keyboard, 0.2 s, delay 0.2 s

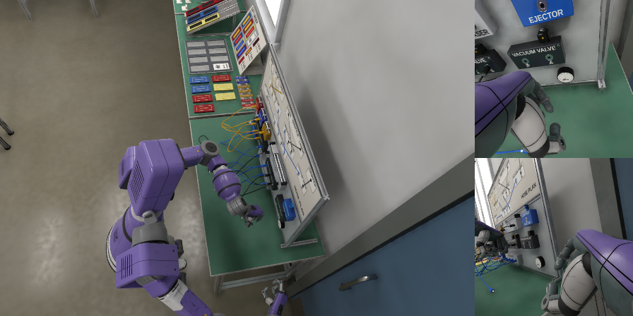R 268 1456 237, -26 50 82, 72 -47 51, 12, tips 18 28 106, 18 66 108, 6 43 74, -10 40 66. L 201 1434 506, 3 96 -28, -81 -14 -57, 10, tips 17 -29 106, 18 -65 108, 7 -43 74, -10 -40 66. Base. Camera 1576, 7 85 52, 100 -8 0

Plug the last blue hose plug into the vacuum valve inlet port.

L> a11 f34 w9 i2 e4 l2
